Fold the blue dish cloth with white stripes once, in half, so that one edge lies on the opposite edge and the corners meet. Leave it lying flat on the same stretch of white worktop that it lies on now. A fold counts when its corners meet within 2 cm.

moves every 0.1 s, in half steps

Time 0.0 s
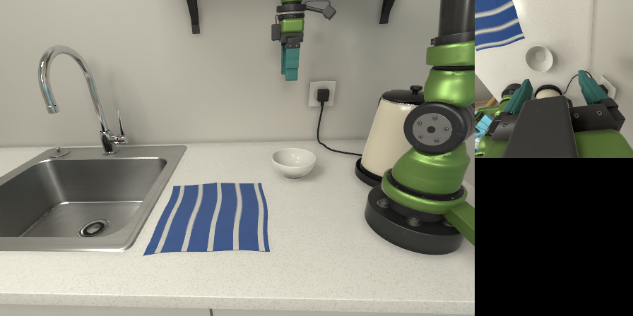C526 R536525428500600500505500600094e582459366

R500500500500500500460
R489506495500500500460
R473514486500500500460
R452526479
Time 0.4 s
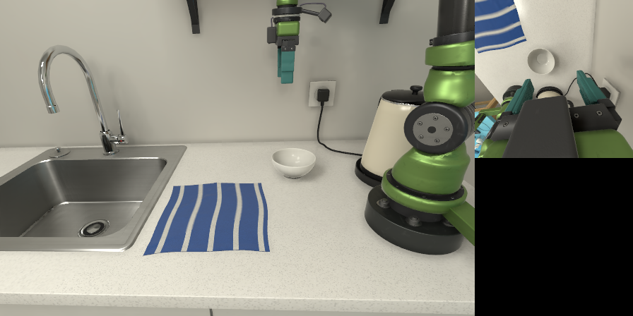C526 R532527426500600500505500600081e582459366

R434536469500498500460
R423542464500498500460
R421544464
R420546466
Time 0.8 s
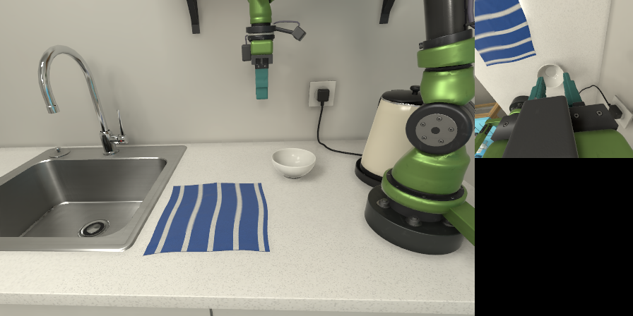C526 R516537418500600500504500600034e575460370

R423546464
R423548464499498502500
R424550467
R426554467
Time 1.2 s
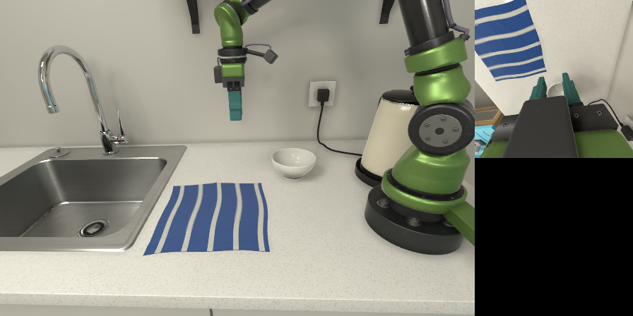C526 R499548411500600500503500600034e565464375

R426556467
R428558468500498500500
R432560469
R436566470
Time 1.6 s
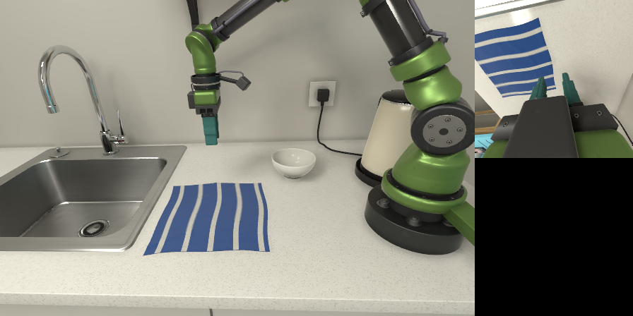C526 R484561404501600500502500600034e552471378

R439570473
R448570477
R461566483499498502500
R474558489
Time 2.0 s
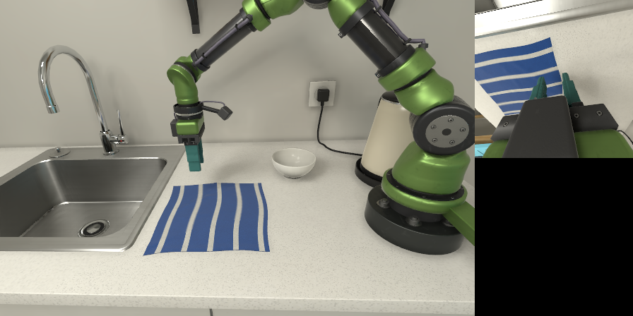C526 R474576399500600500501500600034e540480380

R484546491
R490528497502500501500
R496510499
R500502500
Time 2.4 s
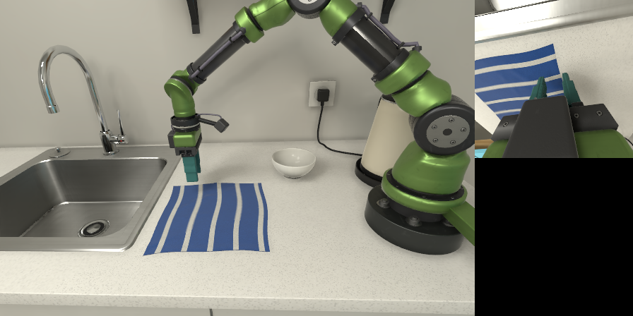C526 R472581398500600500501500600034e536483380

hold
hold
R496510499
R490528499
R490538499500498500500
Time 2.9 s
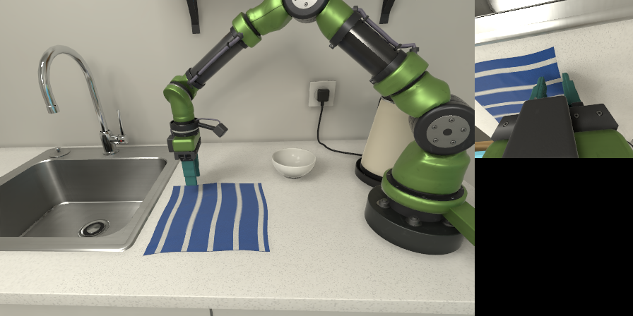C526 R471585398500600500501500600034e535485380

R496534499
R498524499
R500518500500500500493
R499510498
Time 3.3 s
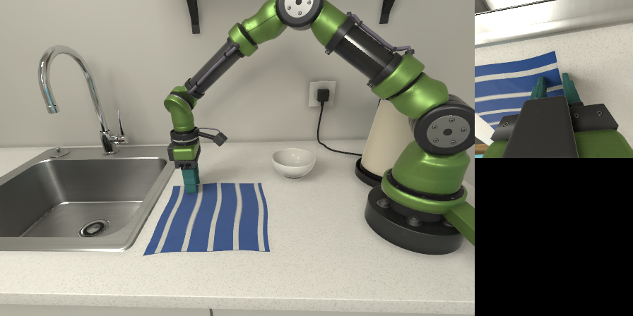C526 R470589398500600500500500600032e532488381

R500506492500500500492
R501504488500500500492
R502504486
R502504486500500500492
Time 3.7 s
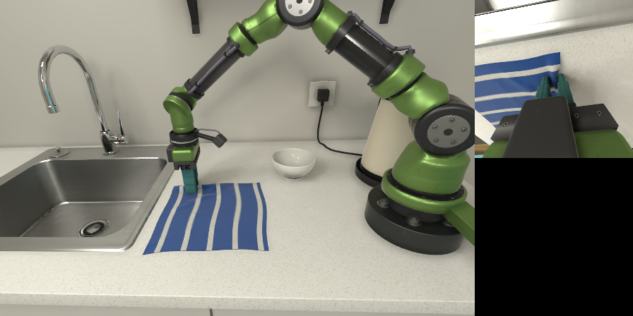C526 R470589396500600500500500600013e532488380

R502504486
R503504490
hold
R501504496
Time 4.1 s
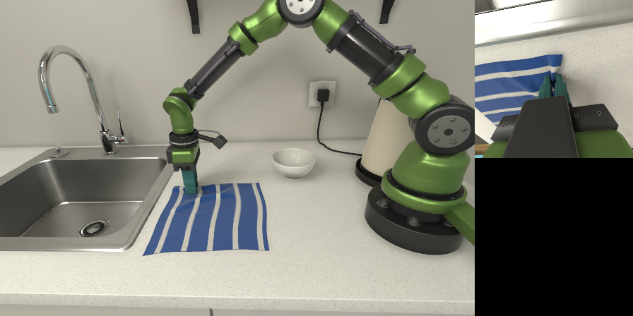C526 R470589394499600500500500600011e533487380

R501504498501500498496
hold
R501504498500500500497
hold
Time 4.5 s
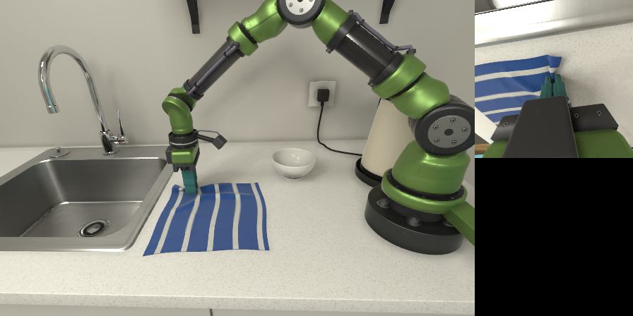C526 R470589394500600500500500600006e532487379

R502504501
R501496498
R502480492500500500497
R500458485
R500442477
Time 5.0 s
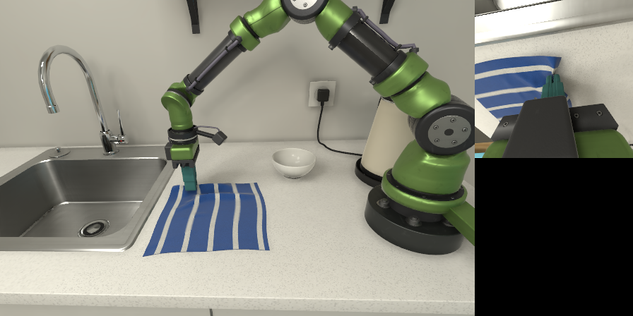C526 R470585392500600500500500600002e534485378

R499434466
R498430456500500500497
R498434448
R499442442
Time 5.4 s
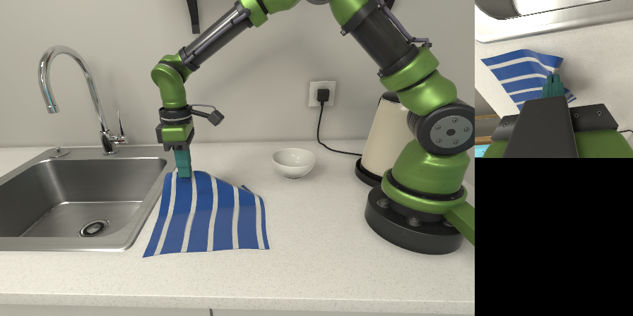C526 R470570383499600500500500600002e539478372

R500458440
R498474439
R498488456
R499494481
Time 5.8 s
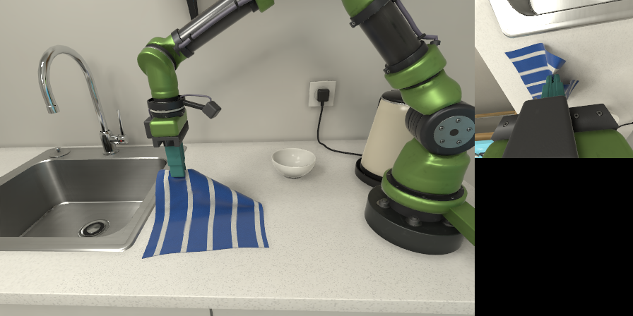C526 R470564371500600501500499600002e541475367

hold
R500500500498500499500
hold
hold
